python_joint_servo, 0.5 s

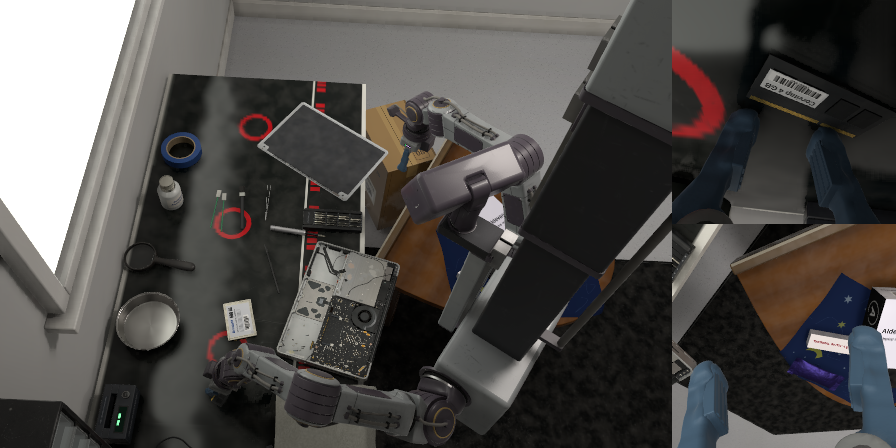R joints 159 6 -14 91 2 -68 -17, 411 -328 204, 0 0 -100, 0 -100 0, 72. L joints 134 32 9 95 26 -9 -15, 485 372 16, 39 13 -91, -32 95 0, 30. Torso joints 305. Base. Camera 27 641 1491, 28 -45 -85, -82 -58 4
right.servo_j([2.783, 0.109, -0.245, 1.585, 0.036, -1.183, -0.300])
right.gripper.move(0.072)
left.servo_j([2.346, 0.550, 0.155, 1.666, 0.460, -0.151, -0.267])
left.gripper.move(0.030)
torso.move(0.305)
base.move(0.000, 0.000, 0.000)

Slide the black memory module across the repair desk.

right.servo_j([2.786, 0.108, -0.248, 1.587, 0.035, -1.184, -0.303])
left.servo_j([2.413, 0.584, 0.165, 1.824, 0.506, -0.065, -0.232])
